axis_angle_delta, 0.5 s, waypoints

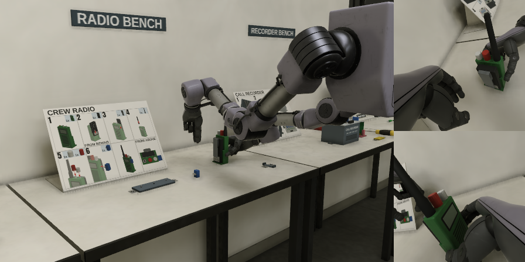R 678 105 843, -14 85 -50, 99 17 1, 54, tips 15 13 124, 24 82 126, 5 82 125, -12 43 55, -28 40 51. L 674 223 914, -12 2 -99, -90 42 11, 25, tips 15 -27 124, 22 -67 125, 5 -67 125, -11 -40 66, -27 -38 59. Base. Camera -640 875 1229, 88 -43 -19, -44 -90 -1

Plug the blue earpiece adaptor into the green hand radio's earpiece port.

right position: 0.0 0.0 -0.1; rotation: -0.49 0.79 -0.36 0.1; gripper: 3.9; thumb: 0.2 3.4 -0.8; index: 0.2 -1.5 -0.1; middle: -0.2 -1.8 -0.5; ring: 0.0 0.0 0.0; little: 0.0 0.0 0.0
left position: -11.5 6.1 -3.9; rotation: 0.01 -0.14 0.99 39.2; gripper: 2.6; thumb: 0.0 0.0 0.0; index: 0.0 0.0 0.0; middle: 0.0 0.0 -0.1; ring: 0.0 0.0 0.0; little: 0.0 0.0 0.0
